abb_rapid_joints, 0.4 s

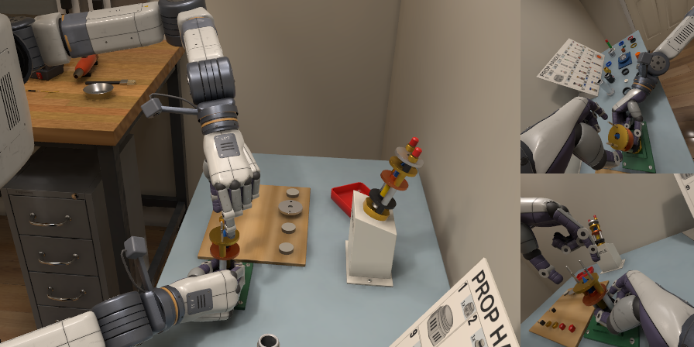R joints 22 50 -41 106 95 -16 27, 539 -107 864, 5 93 -36, 99 -1 12, 7, tips 22 31 124, 17 63 125, 6 43 72, -10 40 64, -21 39 58. L joints 98 17 -97 91 91 -48 12, 539 -101 963, 1 -2 -100, -43 90 -2, 42, tips 15 -8 124, 15 -85 125, 7 -43 74, -10 -40 66, -22 -39 58. Torso joints 629. Base. Camera 677 -840 1475, -9 86 -50, 99 11 1
T_ROB_R: MoveAbsJ [21.6,50.3,-40.9,106.3,94.6,-15.8,27.2], vmax, fine, tool0;
T_ROB_R: g_MoveTo 7.3;
T_ROB_R: Set_thumb [22.1,30.9,123.7];
T_ROB_R: Set_index [16.9,63.0,125.0];
T_ROB_R: Set_middle [5.8,43.4,72.1];
T_ROB_R: Set_ring [-10.1,40.0,64.5];
T_ROB_R: Set_little [-21.1,38.9,58.2];
T_ROB_L: MoveAbsJ [98.3,16.7,-96.7,90.9,90.8,-47.9,11.6], vmax, fine, tool0;
T_ROB_L: g_MoveTo 41.6;
T_ROB_L: Set_thumb [15.0,-7.8,124.3];
T_ROB_L: Set_index [14.9,-85.4,125.4];
T_ROB_L: Set_middle [6.6,-43.3,74.0];
T_ROB_L: Set_ring [-10.0,-39.9,65.6];
T_ROB_L: Set_little [-21.6,-39.2,58.4];
Set_torso [629.4];
Set_base [0.0,0.0,0.0];

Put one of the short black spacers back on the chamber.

T_ROB_R: MoveAbsJ [21.7,49.9,-41.8,105.3,93.9,-16.3,27.2], vmax, fine, tool0;
T_ROB_R: g_MoveTo 8.3;
T_ROB_R: Set_thumb [14.8,29.6,123.9];
T_ROB_R: Set_index [15.0,63.4,125.1];
T_ROB_R: Set_middle [6.2,43.4,71.9];
T_ROB_R: Set_ring [-10.3,40.2,64.3];
T_ROB_R: Set_little [-21.0,39.3,57.6];
T_ROB_L: MoveAbsJ [101.3,18.6,-94.8,92.1,91.7,-50.9,14.4], vmax, fine, tool0;
T_ROB_L: g_MoveTo 17.9;
T_ROB_L: Set_thumb [15.0,-24.7,124.5];
T_ROB_L: Set_index [14.8,-64.8,125.6];
T_ROB_L: Set_middle [6.6,-43.4,73.6];
T_ROB_L: Set_ring [-10.0,-39.9,65.9];
T_ROB_L: Set_little [-20.7,-39.1,59.4];
Set_torso [628.6];
Set_base [-0.1,0.0,0.0];
